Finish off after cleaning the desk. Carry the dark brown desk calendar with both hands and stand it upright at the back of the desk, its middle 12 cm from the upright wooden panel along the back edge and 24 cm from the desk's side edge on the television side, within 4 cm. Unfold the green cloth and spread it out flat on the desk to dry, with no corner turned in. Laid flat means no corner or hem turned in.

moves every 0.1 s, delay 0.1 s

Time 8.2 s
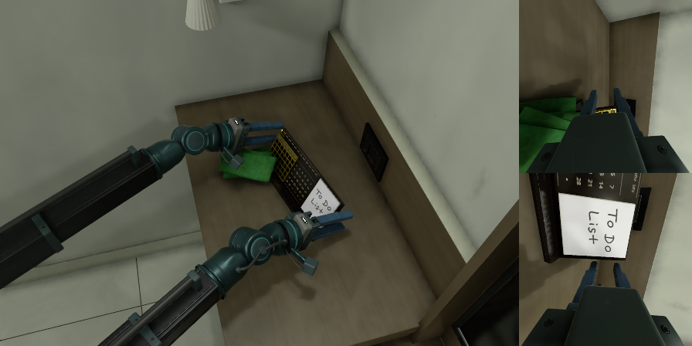C553 R549715375582538544533407518031e480691330 L513715442582538544533407518031e444691397

R495502509499500502500 L505502490
R495499507 L503499491500500500500
R495498507 L503498493
R497496507501500499500 L506496493500501499500
R499492507502500498500 L509493493500502497500
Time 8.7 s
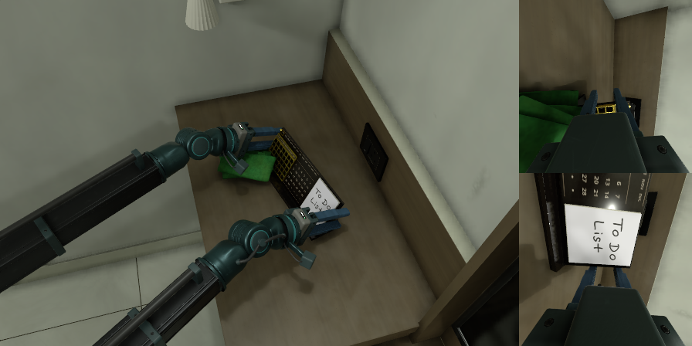C553 R548717378581540542536409519032e480691334 L515717440580540544535408519030e446691395

R501488506502500496500 L511489493501502496500
R501486505503500495500 L513487493502503495500
R501487506503500496500 L513488493501503496500
R500490506502499497500 L511491493501502497500
R498493506501499498500 L507493492
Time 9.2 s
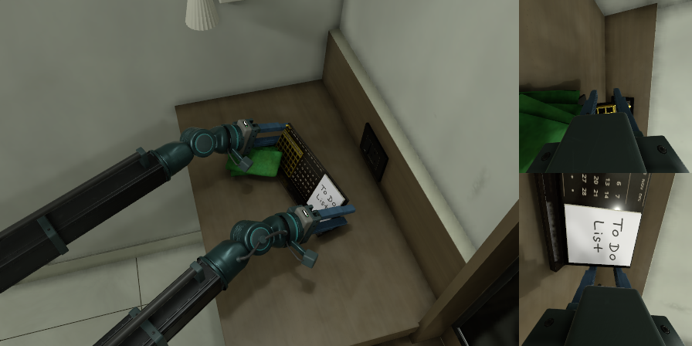C553 R551713378584534541530406515031e480692335 L519713441584534543530406515031e448692396

hold
L503496492499501499500
hold
R495495506 L504496492
R497490506502499497500 L506491491500502497500
R498484505503499494500 L508485490501503494500
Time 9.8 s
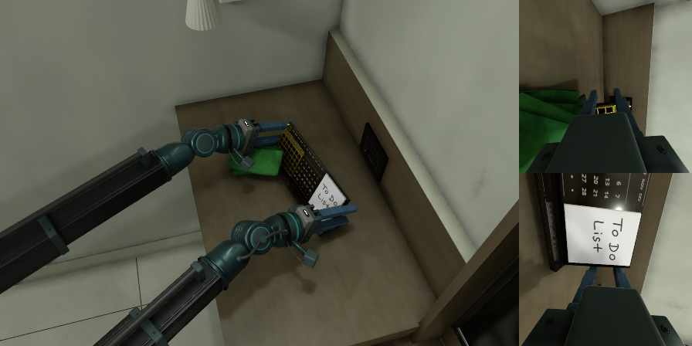C553 R551713378585533541530406514031e481692335 L520712441584532544529405514031e449692396

R500477504504499491500 L511478490503503491500
R502473503505500490500 L515474489504503490500
R506475500504501491500 L520476488503504491500
R509479497503502492500 L525480485502505492500
R511485491502503495500 L530486480501505495500
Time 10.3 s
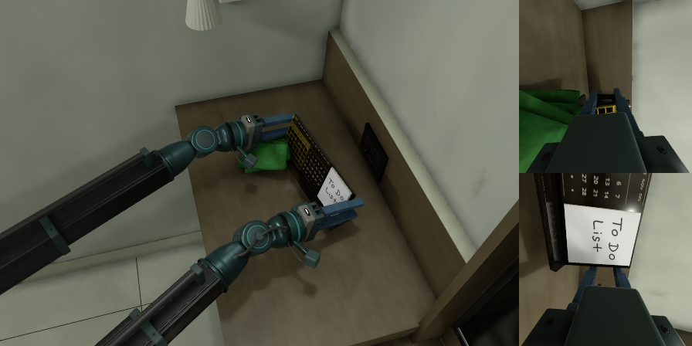C553 R555703376590518540517402507031e481692333 L525703440589518542516402507031e451692396

R512491487501503497500 L531492476500506497500
R509494489501502499500 L526495477500506499500
R505496494500501499500 L519496480499505499500
R500496499 L511497484
hold
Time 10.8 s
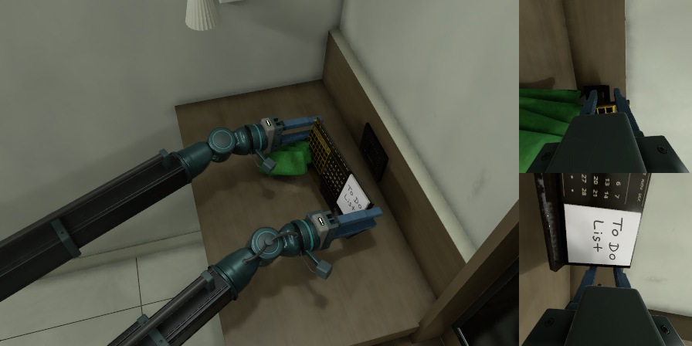C553 R562701368593513534513401505031e486692330 L537700434592513536512401504031e460692395

hold
hold
hold
hold
hold
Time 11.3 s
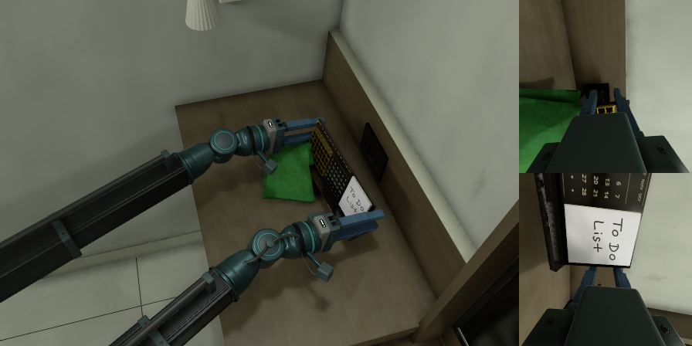C553 R563700367593513533512401505031e486692329 L538700433593513535512401504032e461692395

hold
R496500501500499501500 L506500485499502501500
R498503493499500503500 L509504478498503503500
R500508485498501505500 L512508470497505505500
R501512480498502507500 L515512466497505506500
R502514478498502508500 L517515465497505508500
R503515481497502508500 L517516467497505508500
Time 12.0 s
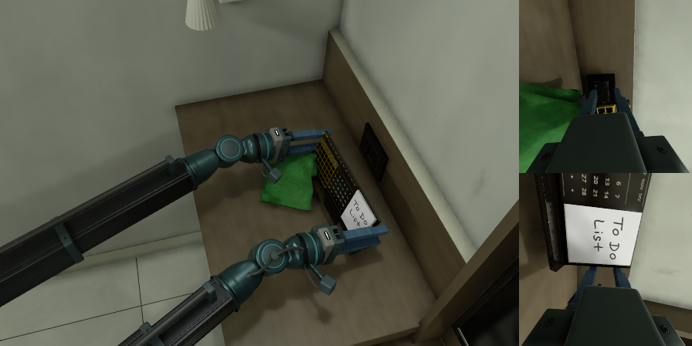C553 R564705358593521529520402506031e487692324 L542705425593520532519402506031e464692390

R504515486497501508500 L515516471496504508500
R504514489498501508500 L515515474496503508500
R503512494498500507500 L513514479497503507500
R502511498498500507500 L511512483497503507500
R501508502499499505500 L508509486497502505500
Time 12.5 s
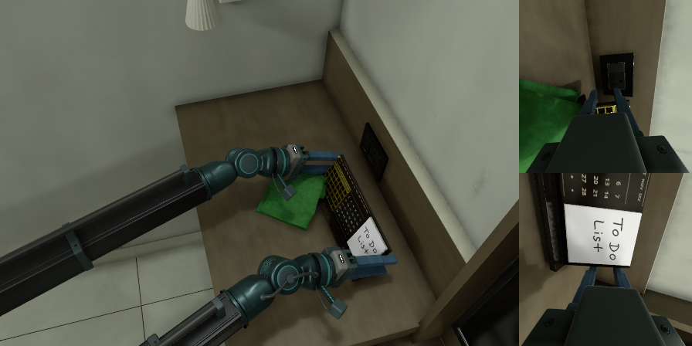C553 R568714347590536524534407509031e491692318 L549714416590535526534406509031e472692385

R499504504499499503500 L505504488498501503500
R498500505 L503501489
hold
hold
R499498503 L502499494
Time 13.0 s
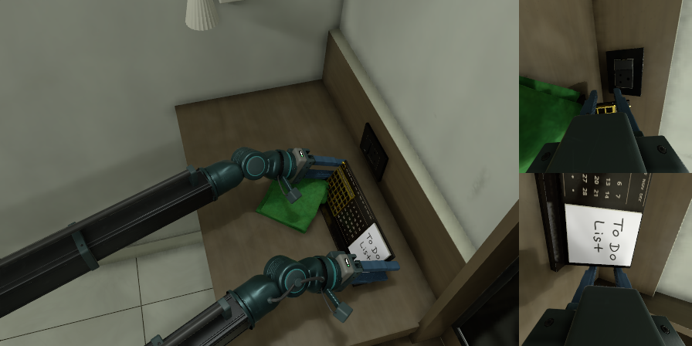C553 R569717346589541522539409511032e494691318 L551717415588540525539408510031e475691384

R499498499 L501499497499502500500
R496498492 L495496502499501499500
R491497487 L488492506500501497500
R482494485501500499500 L477487504501500495500
R473493488502500498500 L471484498502500494500
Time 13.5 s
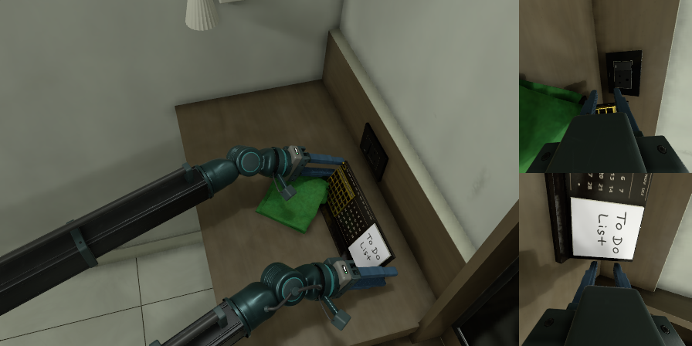C553 R567717343588540523539408511031e492692315 L548716416590538524537407510031e472692386

R468493493504501499500 L467483492504502494500
R470495498508503501500 L469484489505504495500
R478497503514506503500 L476486488508507496500
R484498506519508505500 L481487488512511497500
R488499508522510506500 L484487487515513498500
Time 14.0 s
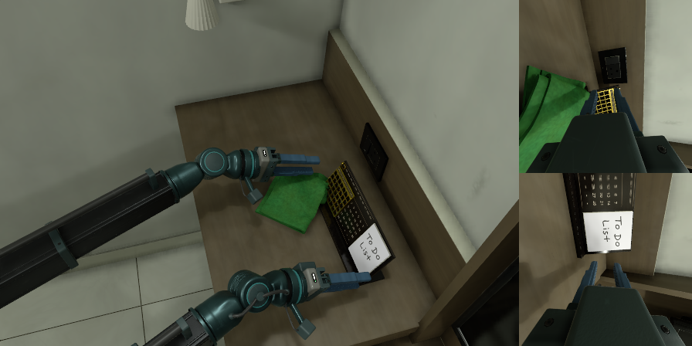C553 R553716341589538524541409492031e478692310 L533709411594527520528404497031e455692383

R488499509524510507500 L486488485517513498500
R489499508524510507500 L488489484520513498500
R490499507523510506500 L490491484521514498500
R490499507522509506500 L492494483522514499500
R491499506521509506500 L493497483523513499500
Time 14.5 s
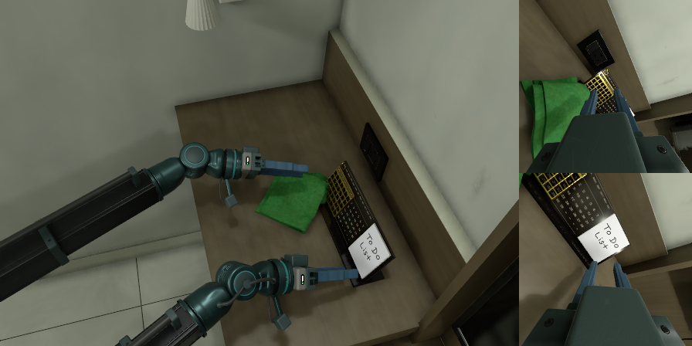C553 R547716345589539524545428447031e473691314 L526705403598521503520412457031e446691384

R491499505519508505500 L494500482524513500500
R491499506518508505500 L495503482524514501500
R492499505517507505500 L496506482523514501500
R493499505517507504500 L497508482523514502500
R493498504516507504500 L497510482523514502500
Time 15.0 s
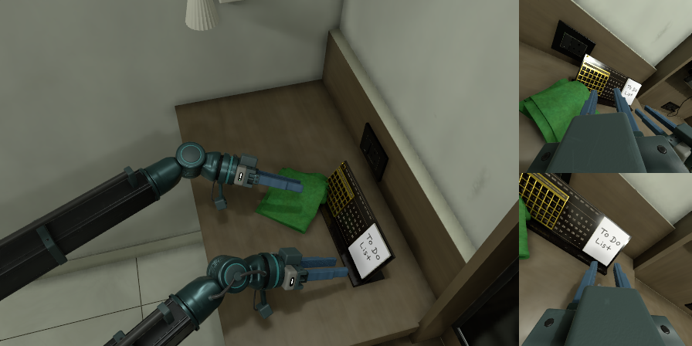C553 R543717349589540524541456420031e470691317 L524707393596524488505440420031e445691384

R492498505515507504500 L496512483523514502500
R492498504515506504500 L495513484523514503500
R493499504515506504500 L495514484522515503500
R493499504514506504500 L494515485522515503500
R493498504513506504500 L494515486521515503500
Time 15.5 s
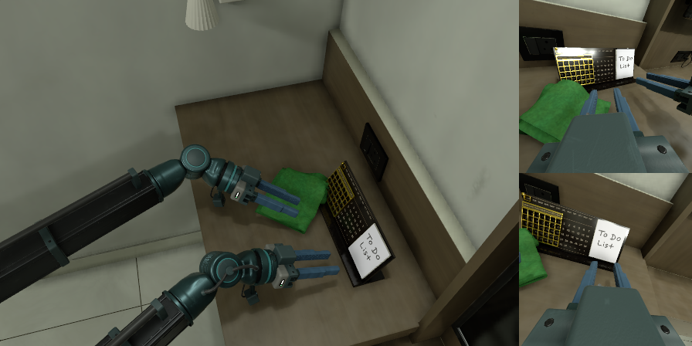C553 R539717351589540524532485407031e467691318 L522715384590537476482479404031e447691383

R495498503511505503500 L494512489516513502500
R496498502508504502500 L495508493511509502500
R497498501504502501500 L497504497506505501500
hold
hold
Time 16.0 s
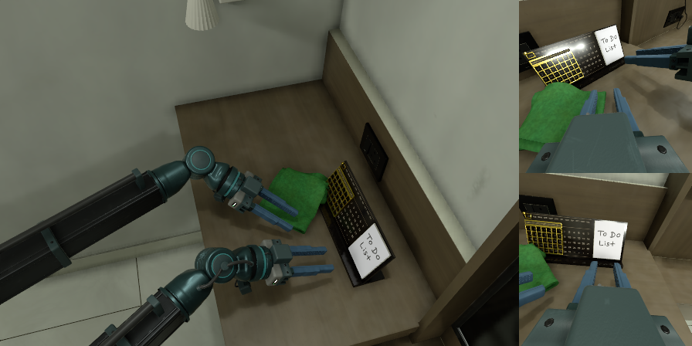C553 R537717352589540524526500403031e465691320 L520720380584546470466500406031e449691383

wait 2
L501501499501503501505
L504505499502506503500
L506509500502508505500
L506511499503509506500
L505511499503507506500
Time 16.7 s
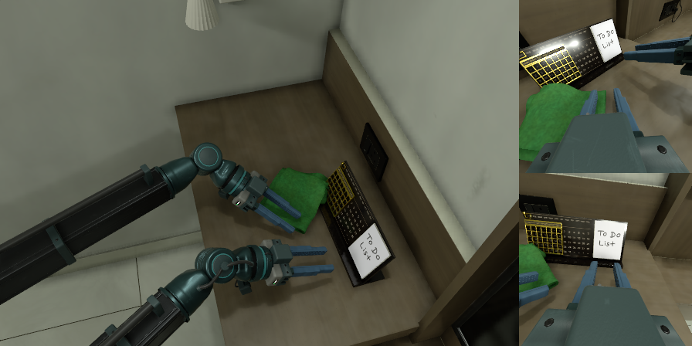C553 R537717352589540524526500403031e465691320 L522723380579550465459500409035e453691386

L503509498503503506500
L501507498502501505500
L500504498502500503500
L500501499
hold
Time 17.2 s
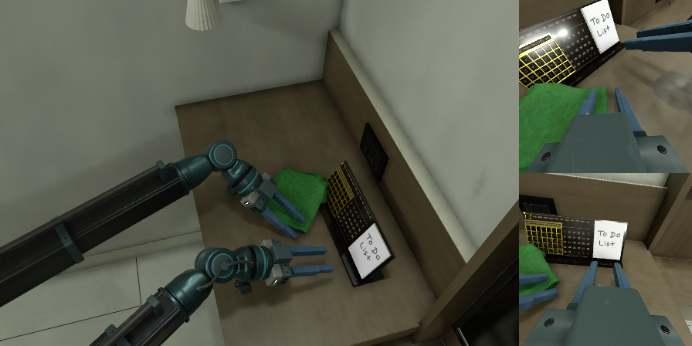C553 R537717352589540524526500403031e465691320 L524728380572558462453500412036e460691387

hold
L500500499500500501495
hold
hold
L500500499500500501495
hold
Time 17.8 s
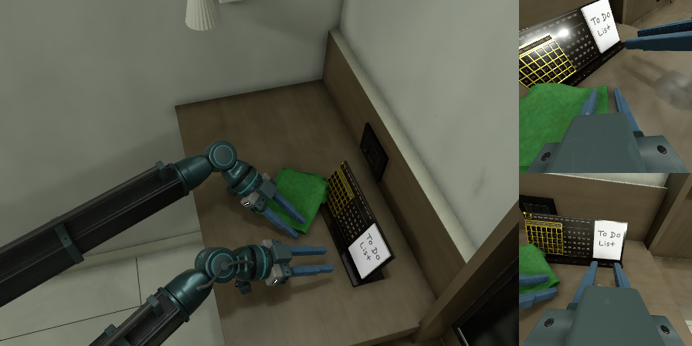C553 R537717352589540524526500403031e465691320 L524728380572558463454501411028e460691387

L499500498499501502495
hold
L499500498500500501495
hold
L499500497500500501495
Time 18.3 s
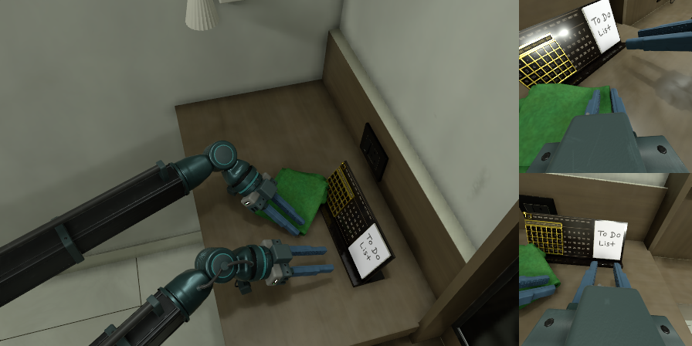C553 R537717352589540524526500403031e465691320 L524728380572558463454501411020e460691387

hold
L499500498500501502495
hold
L499500498500500501497
hold
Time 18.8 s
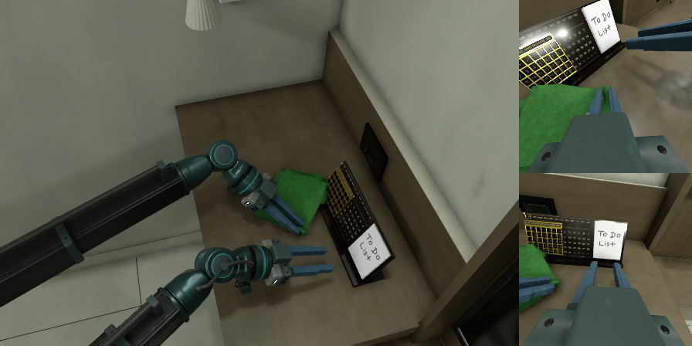C553 R537717352589540524526500403031e465691320 L524728380572558463454501411009e460691387

L499500497500501501497
hold
hold
hold
L499500498500500502497
L499500498500500502505
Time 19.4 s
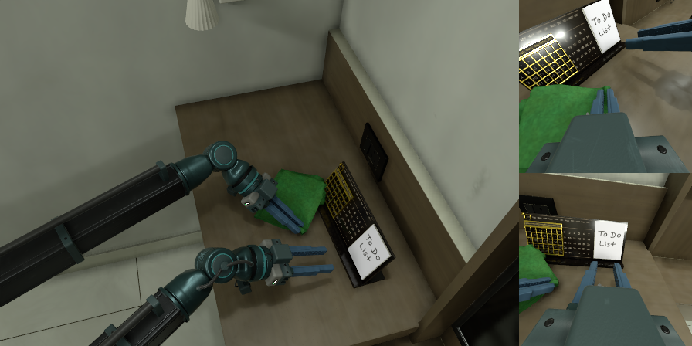C553 R537717352589540524526500403031e465691320 L524728380572558463453501412006e460691387

L499500498500500501505
hold
hold
hold
hold
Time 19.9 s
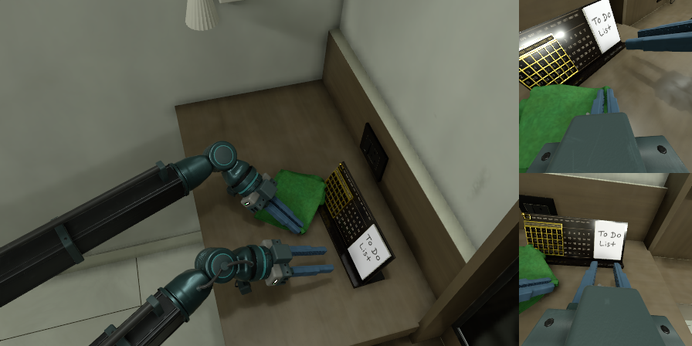C553 R537717352589540524526500403031e465691320 L524728380572558463454500411005e460691387

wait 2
R500498499500500500514 L498494502500499498500
L497487506500497493500
R500498501 L496478513500494488500
R500498504500499500500 L495472518500490485500
R503499511500497501500 L493472524502486485500
R507501518500496502500 L490474529503482487500
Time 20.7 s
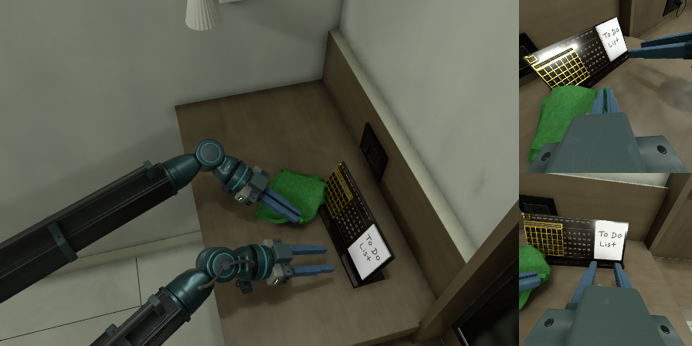C553 R538717353588540524526500404040e465692320 L523721385583547470462507408005e452692387

R510503524499496503500 L489477533504479489500
R510505527499497503500 L491481535504478491500
R509508530499498505500 L493487538505477495500
R508510529498499506500 L496493538505478498500
R506511522498500506500 L500497532504482500500
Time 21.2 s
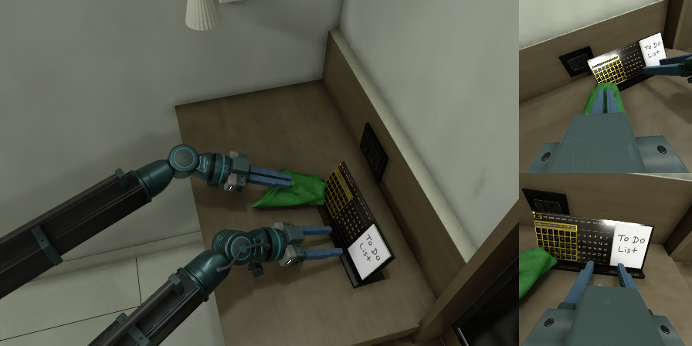C553 R543720367584545529532500405045e473691331 L518712403595531507501518402005e440691382

R504511513498500506500 L502500525502487501500
R502509506498500506500 L503501519501490502500
R501508503498500505500 L503502516500492502500
R499506500498500505500 L503502513500493502500
R498505499499500504500 L502502512500494502500
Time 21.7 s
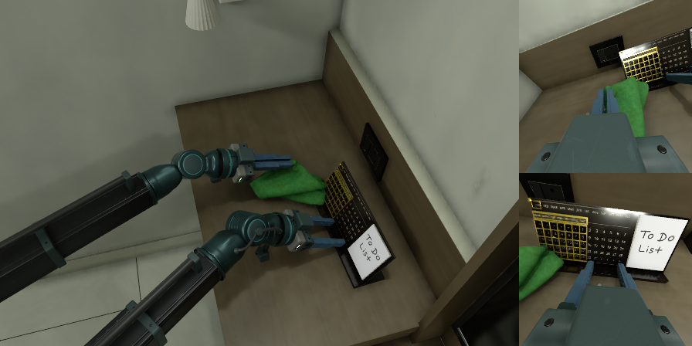C553 R546727374579555527532500405045e479691339 L519712417589533531525522406004e444691382

R497505499499500504500 L502503512500496502500
R497505499499500503500 L502504513500496502500
R497505498 L502506516500495503500
R498506498 L502507519501494504500
R498506498498500503500 L502507522501494504500
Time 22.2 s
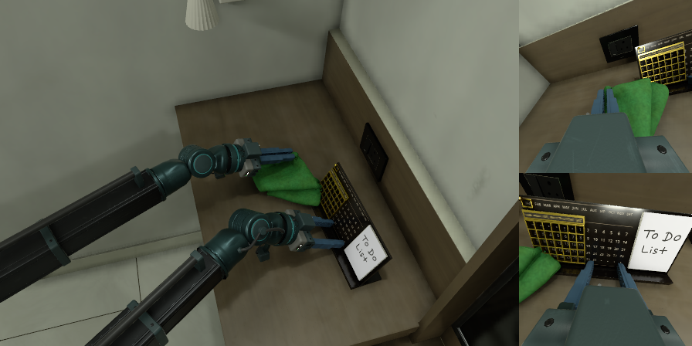C553 R545728374577558527532501405045e481691340 L521714424584537539532524408004e449691384

R498506498498500503500 L502507523501494505500
L502507524502494505500
L501506523502494505500
L500504519502495504500
L499503515501496503500
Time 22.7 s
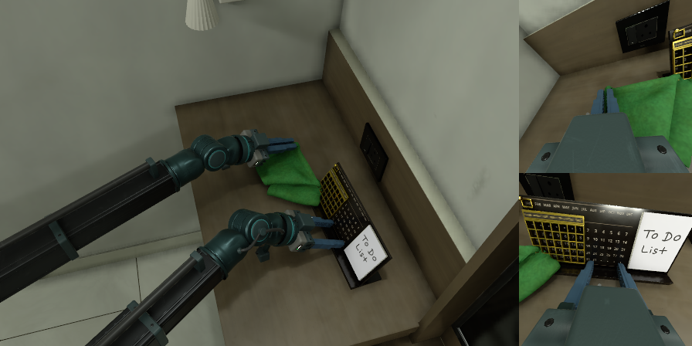C553 R545728374577558527533501405044e480691340 L522718436577543548539529413005e455691390

L499502510501497502500
hold
hold
hold
hold
hold
